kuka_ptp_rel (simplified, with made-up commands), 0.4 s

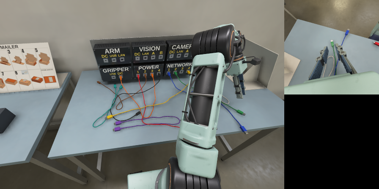R joints 19 46 -35 69 -11 78 102, 370 -463 121, -48 -32 -82, -56 83 1, 30. Torso joints 269. Base. Head -8 45. Camera 1 123 558, 70 -10 -71, -14 -99 0

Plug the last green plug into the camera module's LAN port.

PTP_REL {A1 1.22, A2 1.47, A3 -0.29, A4 -1.75, A5 1.21, A6 1.76, A7 1.52}
